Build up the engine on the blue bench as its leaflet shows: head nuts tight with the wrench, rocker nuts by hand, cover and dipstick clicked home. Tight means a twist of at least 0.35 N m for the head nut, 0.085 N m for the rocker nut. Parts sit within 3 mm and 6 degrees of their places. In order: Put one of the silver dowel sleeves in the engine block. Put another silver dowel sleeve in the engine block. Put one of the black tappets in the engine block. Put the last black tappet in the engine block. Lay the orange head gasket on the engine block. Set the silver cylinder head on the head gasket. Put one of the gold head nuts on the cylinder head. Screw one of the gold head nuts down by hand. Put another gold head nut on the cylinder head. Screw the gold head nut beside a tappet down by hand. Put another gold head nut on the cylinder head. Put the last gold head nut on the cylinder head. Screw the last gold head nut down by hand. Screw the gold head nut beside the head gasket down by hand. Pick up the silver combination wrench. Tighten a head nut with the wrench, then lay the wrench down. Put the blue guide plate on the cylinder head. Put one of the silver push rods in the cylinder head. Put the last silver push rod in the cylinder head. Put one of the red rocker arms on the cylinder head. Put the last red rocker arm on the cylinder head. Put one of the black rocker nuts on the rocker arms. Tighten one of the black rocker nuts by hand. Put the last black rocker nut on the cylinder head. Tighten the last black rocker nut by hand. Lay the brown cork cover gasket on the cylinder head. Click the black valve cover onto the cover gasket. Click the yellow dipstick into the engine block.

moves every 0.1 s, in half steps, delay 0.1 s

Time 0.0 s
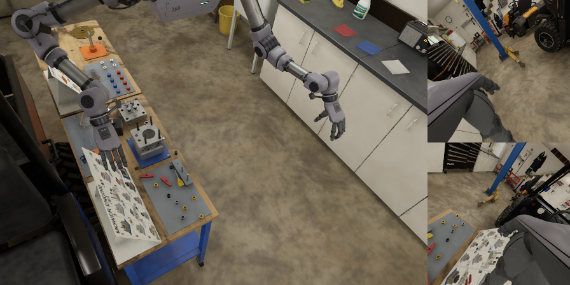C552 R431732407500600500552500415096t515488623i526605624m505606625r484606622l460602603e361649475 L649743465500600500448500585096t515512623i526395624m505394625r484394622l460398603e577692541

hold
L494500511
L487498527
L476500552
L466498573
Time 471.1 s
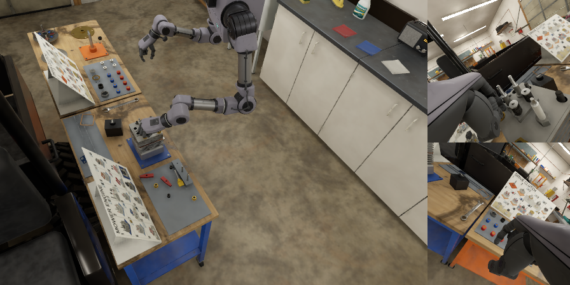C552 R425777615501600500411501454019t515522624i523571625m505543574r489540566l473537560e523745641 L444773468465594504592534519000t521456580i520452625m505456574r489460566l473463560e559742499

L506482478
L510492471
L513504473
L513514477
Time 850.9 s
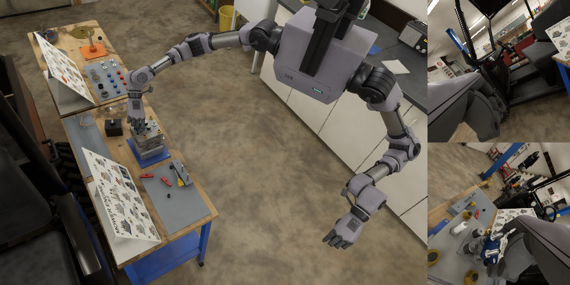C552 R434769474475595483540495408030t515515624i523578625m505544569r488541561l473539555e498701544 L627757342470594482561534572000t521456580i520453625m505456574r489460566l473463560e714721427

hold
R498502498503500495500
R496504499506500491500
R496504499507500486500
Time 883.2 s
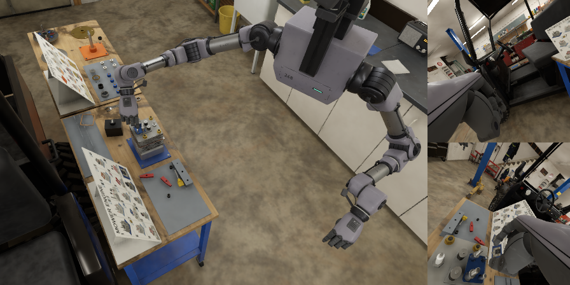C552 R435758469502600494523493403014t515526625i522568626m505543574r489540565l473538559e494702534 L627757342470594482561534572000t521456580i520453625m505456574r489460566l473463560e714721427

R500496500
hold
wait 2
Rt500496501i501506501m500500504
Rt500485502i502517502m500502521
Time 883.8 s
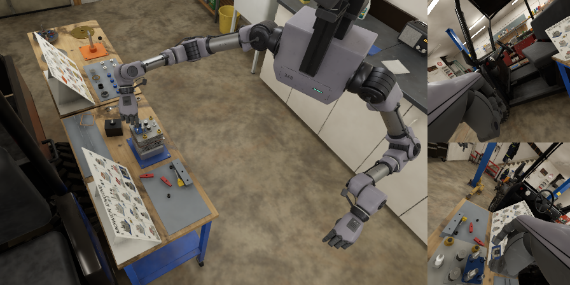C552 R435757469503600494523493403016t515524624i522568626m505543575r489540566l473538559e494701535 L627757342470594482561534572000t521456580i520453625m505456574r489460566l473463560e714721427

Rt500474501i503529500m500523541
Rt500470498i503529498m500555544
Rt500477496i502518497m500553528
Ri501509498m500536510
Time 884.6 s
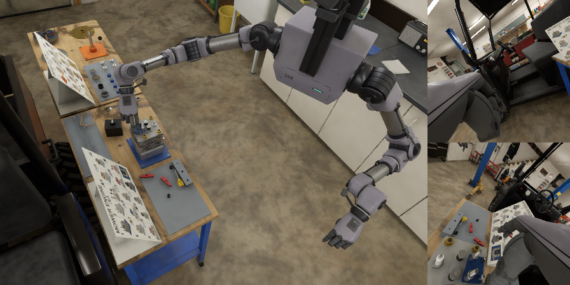C552 R435757469503600494523493403096t515488623i526605624m505606625r489540566l473538559e494701535 L627757342470594482561534572000t521456580i520453625m505456574r489460566l473463560e714721427

R528498467500516500500t500504501i499494501m500495500
R546498449500522500500t500507501i499491501m500491500
R558500435500528500500t500510501i499490500m500490500
R561506432500532500500t500510500i499490499m500489500
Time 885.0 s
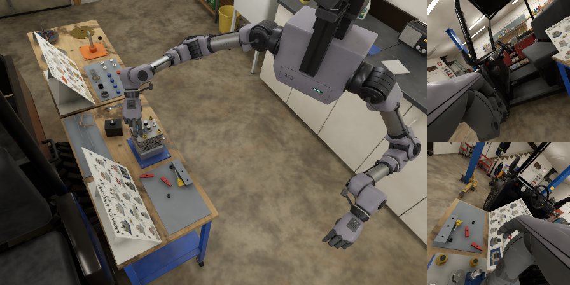C552 R441757462502600494511494401089t515493624i525597626m505599625r489540566l473538559e496702539 L627757342470594482561534572000t521456580i520453625m505456574r489460566l473463560e714721427

R560514434500534500500t500511500i499490499m500489500
R548528447500534500500t500511500i499490500m500489500
R538542459502534500500t500511500i499490500m500489500
R532552467502534500500t500511500i499489500m500489500
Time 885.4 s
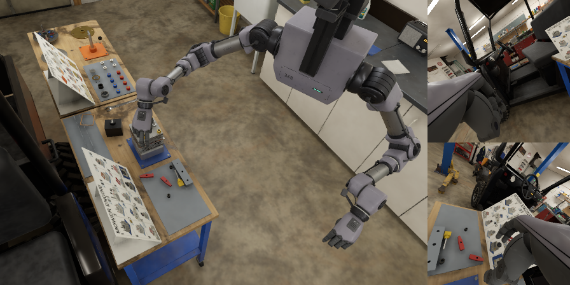C552 R452761450500600494487494401063t515507624i524584625m505585625r489540566l473538559e504711539 L627757342470594482561534572000t521456580i520453625m505456574r489460566l473463560e714721427

R532554467502534500500t500511500i499489500m500489500
R530554469504532499500t500511500i500495500m500493500
R530554469504534501500t500508500i500496500m500495500
R532554467504534501500t500503500i500497500m500496500
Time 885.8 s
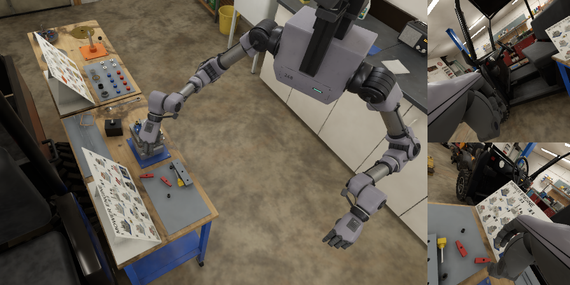C552 R458772443500600496464497407038t515520624i523573625m505574625r489540566l473538559e516727531 L627757342470594482561534572000t521456580i520453625m505456574r489460566l473463560e713721427

R534556466504534499500t500499500i500500501m500499500
R531556465504534499500t500503500i500498500m500498500r500500499l500500499
R528556467504532501500t500501500i500499500m500499500r500500501l500500501
R526568468504528501500i500497500r500500501l500500501
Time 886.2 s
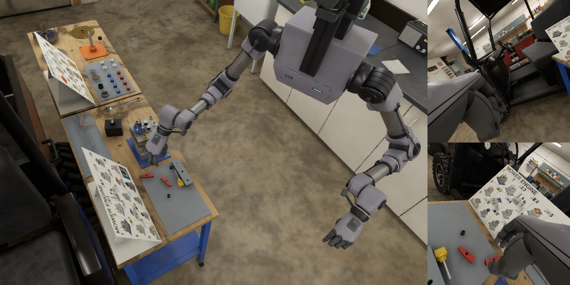C552 R465783436500600499442499418033t515522624i523571626m505571625r489540565l473538559e531738518 L627757342470594482561534572000t521456580i520453625m505456574r489460566l473463560e713721427

R523582473504520501500t500501500i500499500r500500501l500500501
R516584480502510502500
R510576488i500501500
R505560493
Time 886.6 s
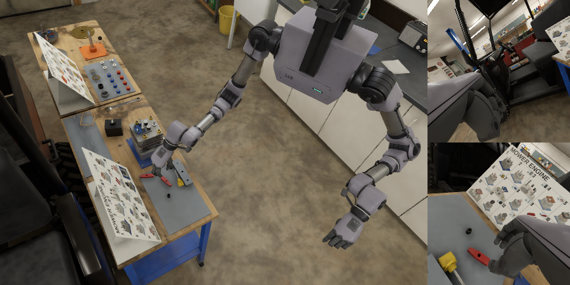C552 R469799431500600501433501426031t515523624i522570625m505570625r489540566l473538560e542742506 L627757342470594481561534572000t521456580i520453625m505456574r489460566l473463560e713721427

R503540495
R503522497
hold
hold
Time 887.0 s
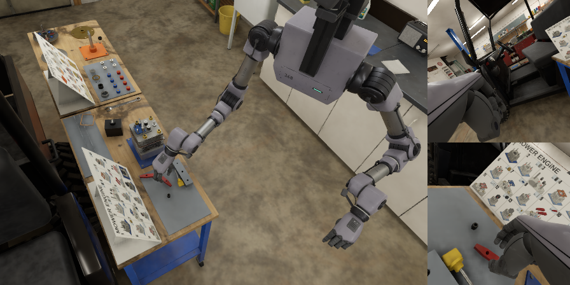C552 R470806430500600501433500426031t515524624i523570626m505570625r489540566l473538560e544743503 L627757342470594482561534572000t521456580i520453625m505456574r489460566l473463560e714721427

hold
R500506500t500502500i500498500m500499500
R500512500t500503500r500500499l500500499
R500518498t500506499i500496499m500497499r500500497l500500497
R498522498t500501500i500499500m500499500r500500499l500500499
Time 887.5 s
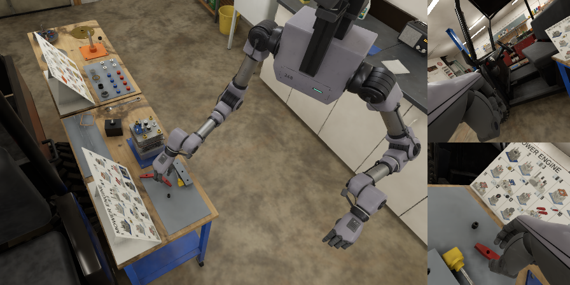C552 R470807430500600501433500426029t515525624i522569626m505569625r489540566l473538560e544743502 L627757342470594482561534572000t521456580i520453625m505456574r489460566l473463560e714721427

R500524500t500499500r500500501l500500501
R500524502
R500518500
R500512500
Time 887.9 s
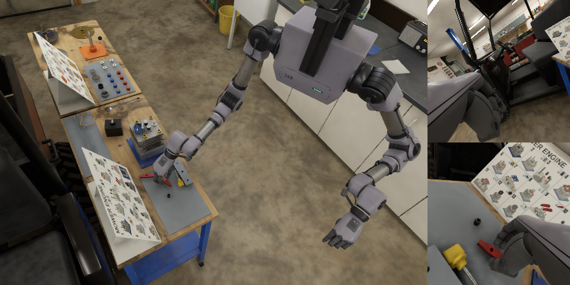C552 R470812430500600501433500426027t515526624i522568626m505568625r489540566l473538559e543743501 L627757342470594482561534572000t521456580i520453625m505456574r489460566l473463560e714721427

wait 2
Ri500501500
hold
Rt500501500i500498500m500499500
Rt500504500i500495500m500495500
hold
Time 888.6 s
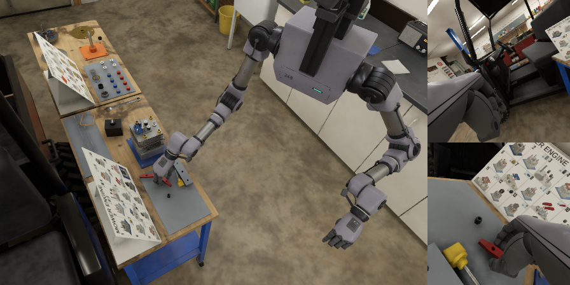C552 R469813430500600500433500426027t515526624i522568625m505568625r489540566l473538560e543743500 L627757342470594482561534572000t521456580i520453625m505456574r489460566l473463560e714721427

Rt500504500i499494500m500495500
Rt500504500i499494500m500495500
Ri499494500m500495500
Rt500504500i499494499m500495500
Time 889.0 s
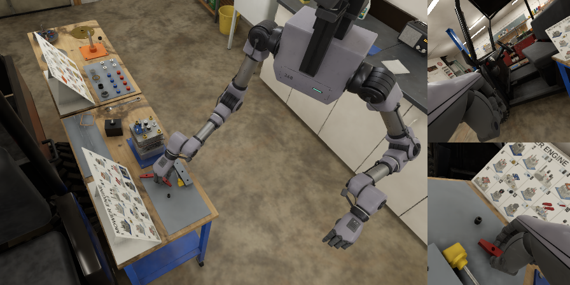C552 R469813430500600500433500426016t515531624i522562626m505562625r489540566l473538560e543743500 L627757342470594482561534572000t521456580i520453625m505456574r489460566l473463560e714721427

R502504502t500502499i500498499m500499499
Rt501507498i500497499m500499499r500500498l500500498
Rt501509497i500496498m500498498r500500497
R502498500m500497499l500500497
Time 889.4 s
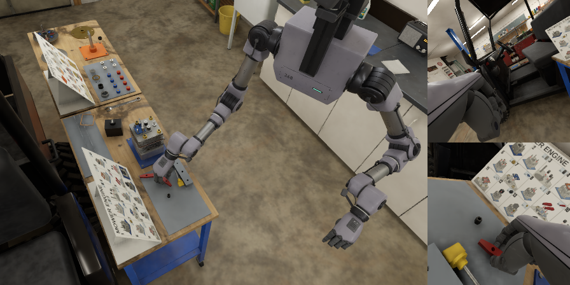C552 R469813430500600500433500426014t515531624i522560626m505560625r489540566l473538559e543743500 L627757342470594482561534572000t521456580i520453625m505456574r489460566l473463560e714721427

R502494500i500495499m500496499r500500497
R500486500r500500497l500500498
R498480498l500500498
R498478500m500496498r500500497l500500498
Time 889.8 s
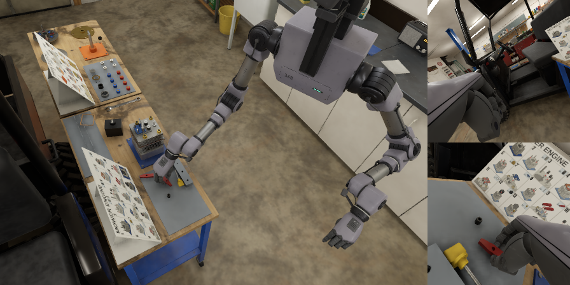C552 R470812430500600501433500426013t515532624i522560626m505560625r489540562l473538556e543743501 L627757342470594482561534572000t521456580i520453625m505456574r489460566l473463560e714721427

R500478500
R500472502500496500500r500501497l500501498
R498464500500492500500
R497450503500486498500
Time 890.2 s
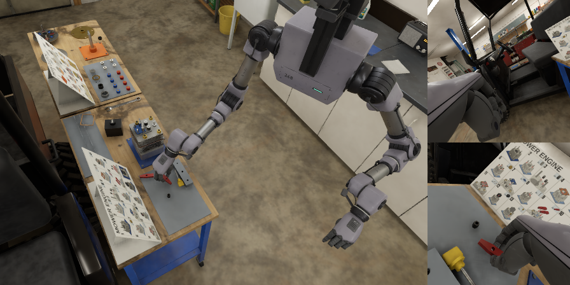C552 R470807430499600501433500425013t515532624i522560626m505560625r488541559l473538554e544743502 L627757342470594482561534572000t521456580i520453625m505456574r489460566l473463560e714721427

R493436506500478498500r500501498l500501498
R488434513500470500500
R486442519500468500500
R485446524500466500500
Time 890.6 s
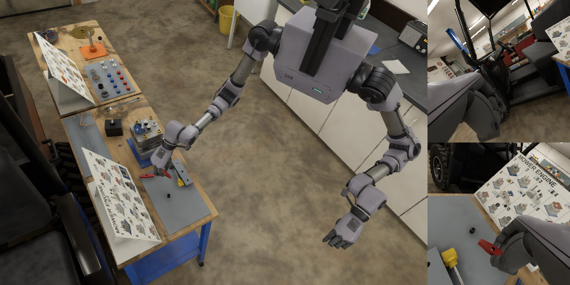C552 R468795431499600500445500417013t515532624i522560626m505560625r488542556l472539552e539742508 L627757342470594482561534572000t521456580i520453625m505456574r489460566l473463560e714721427

R485448526500466498500
R483444524498464498500
R483444524498464498500
R483446524500464500500
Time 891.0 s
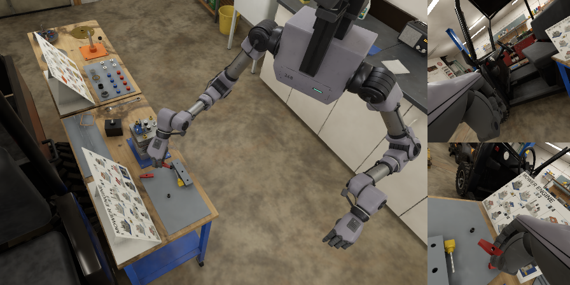C552 R465784436499600500467500406013t515532624i522560626m505560625r488542556l472539551e528737518 L627757342470594482561534572000t521456580i520453625m505456574r489460566l473463560e714721427

R483446524500464500500
R482446522500466498500
R482446522500466498500
R483444524500466498500
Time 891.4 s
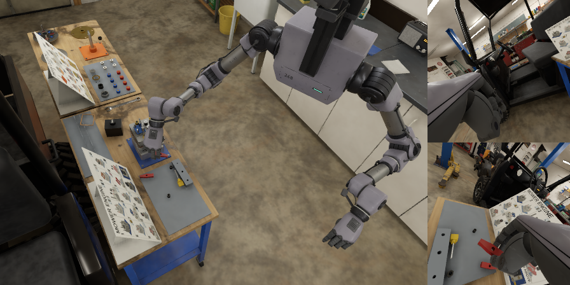C552 R462774441499600500491500400013t515532624i522560626m505560625r488542556l472539551e517729526 L627757342470594482561534572000t521456580i520453625m505456574r489460566l473463560e714721427

R481446525498466500500
R479452527498466500500
R474456532500464498500
R466466540500466498500
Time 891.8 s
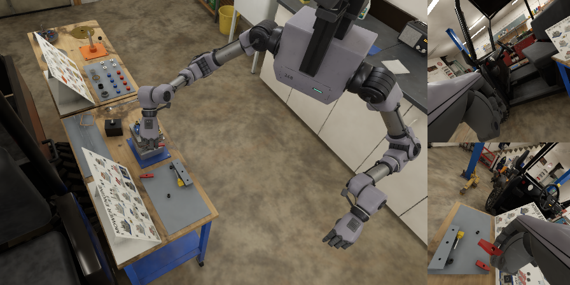C552 R458763446499600499516499401013t515532624i522560626m505560625r488542556l472539551e506718531 L627757342470594482561534572000t521456580i520453625m505456574r489460566l473463560e714721427

R456474550500466498500
R452482555500468500500
R452484553500468500500
R454490555502474500500
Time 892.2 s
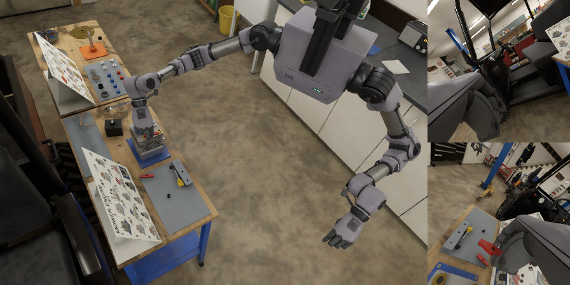C552 R450757456499600498539499408013t515532624i522560626m505560625r488542556l472539551e498709532 L627757342470594482561534572000t521456580i520453625m505456574r489460566l473463560e714721427

R457494556502482500500
R465500555
R471506547
R480512533
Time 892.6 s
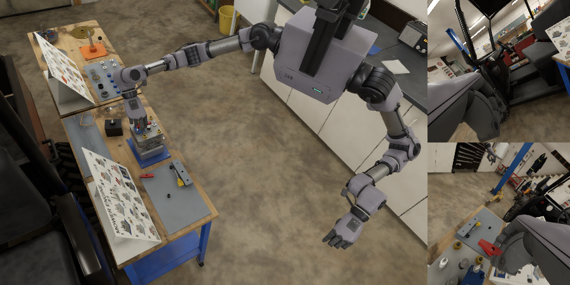C552 R442755467500600498551499414013t515532624i522560626m505560625r488542556l472539551e494704530 L627757342470594482561534572000t521456580i520453625m505456574r489460566l473463560e714721427

R491516514
R497514505
hold
hold
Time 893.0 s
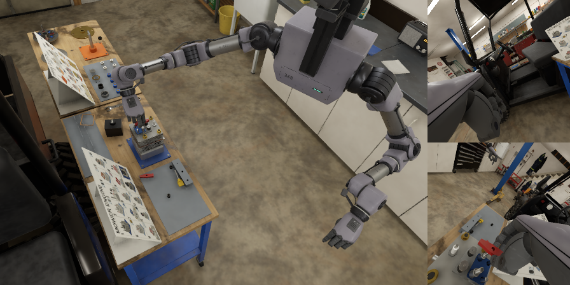C552 R439758471500600499551499414013t515532624i522560626m505560625r488542556l472539551e494704530 L627757342470594482561534572000t521456580i520453625m505456574r489460566l473463560e714721427

hold
R500502498502496500500
R498504498502494500500
R499506496t500507498i500494498m500497499r500501500l500501499
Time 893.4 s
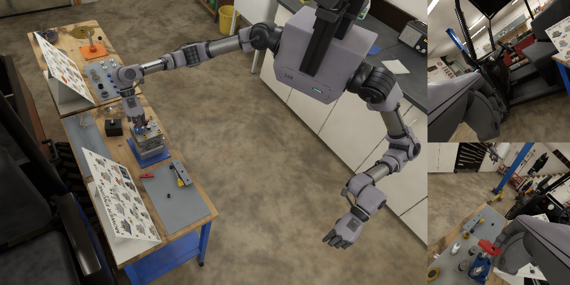C552 R439759471500600499553500415013t515532624i522560626m505560625r488542556l472539551e494704529 L627757342470594482561534572000t521456580i520453625m505456574r489460566l473463560e714721427

R500508500
R500508500
R500506500
R500504500m500497499
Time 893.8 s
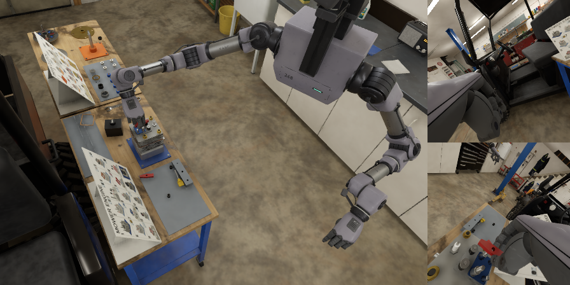C552 R439760471500600500553500415010t514533623i521558625m505559625r488543556l472540550e494705527 L627757342470594482561534572000t521456580i520453625m505456574r489460566l473463560e714721427

R498506500
R498506500
R500506500
hold
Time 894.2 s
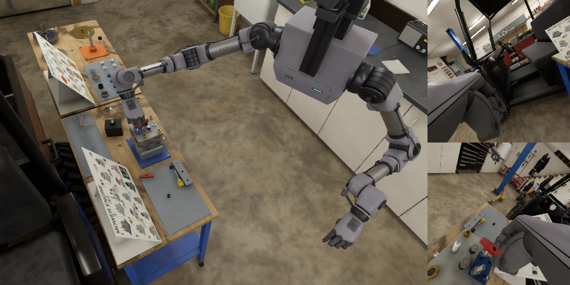C552 R439761471500600500553500415010t515533623i521558625m505559625r488543556l472540550e494706526 L627757342470594482561534572000t521456580i520453625m505456574r489460566l473463560e714721427

hold
hold
hold
R500498502495500505500
R500498502490498510500
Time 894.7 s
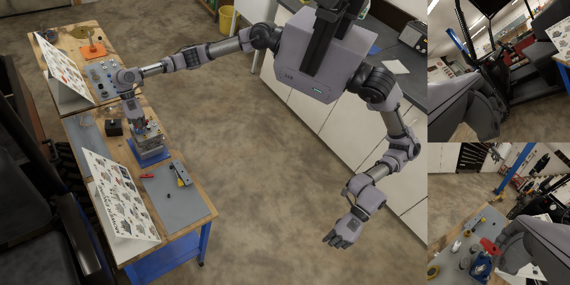C552 R439761471500600500553500415010t515533623i521558625m505559625r488543556l472540550e494706526 L627757342470594482561534572000t521456580i520453625m505456574r489460566l473463560e714721427

R503498503486498513500
R503498503485500515500
R503498503484500514500
R503500503486500511500
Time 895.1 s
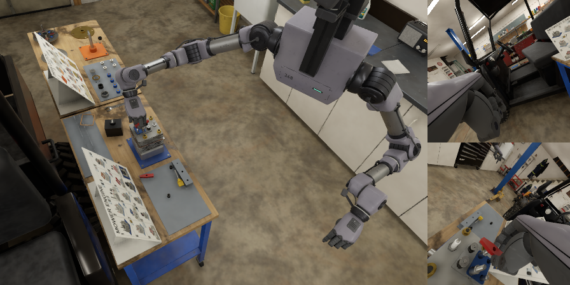C552 R439761471491599491554497416010t515533623i521558625m505559625r488543556l472540550e495703535 L627757342470594482561534572000t521456580i520453625m505456574r489460566l473463560e714721427

R502502502490500508500
R500504502495500507500
R500504500t501505499
R500504500
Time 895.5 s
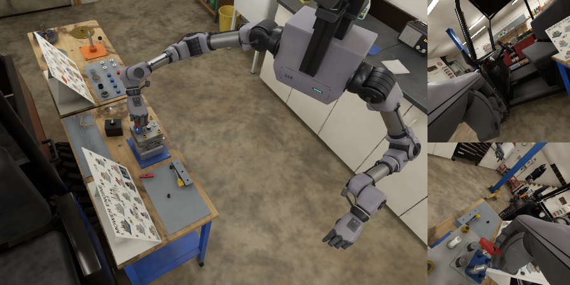C552 R439761471485598484554495416008t515534623i521557625m505558625r488543556l472540550e496699542 L627757342470594482561534572000t521456580i520453625m505456574r489460566l473463560e714721427

R500504500
R500504500
Rm500498499
hold
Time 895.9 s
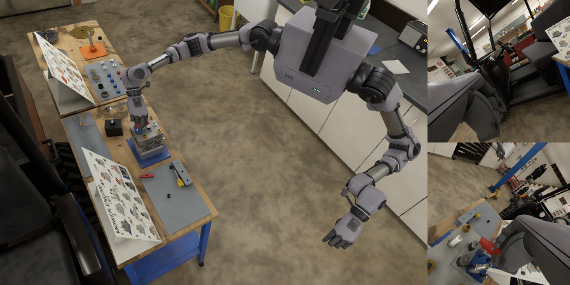C552 R439762471484597484554495416007t515535623i521557625m505558625r488543556l472540550e496700542 L627757342470594482561534572000t521456580i520453625m505456574r489460566l473463560e714721427

hold
R500502500t500503500i500498500m500499500
Rt500499500i500501500m500501500
R502502498
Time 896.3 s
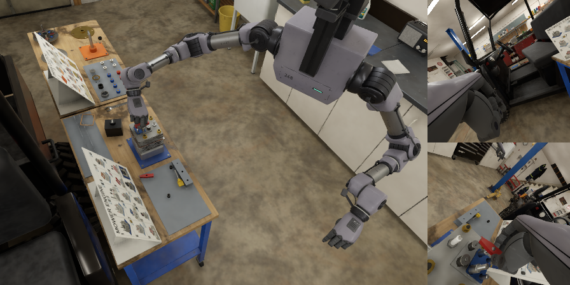C552 R439763471484597484554495416007t515535624i521557625m505558624r488543556l472540550e496700541 L627757342470594482561534572000t521456580i520453625m505456574r489460566l473463560e714721427

Rm500501500
Rt500499500i500501500m500502500
Rt500499500i500502500m500502500
R500494500t500496500i500504500m500504500
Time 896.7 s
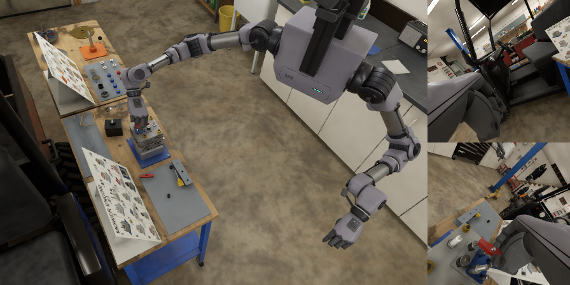C552 R439763471484597484554495416010t515533624i521558625m505559624r488543556l472540550e496700541 L627757342470594482561534572000t521456580i520453625m505456574r489460566l473463560e714721427

R500488500t500498500m500502500r500499502l500499502
R500480500t500495500i501506500m500505500r500498506l500499504
R500476500t500497501i500504501m500503501r500497507l500499504
R500474500t500494501i501506501m500506501r500498506l500499505
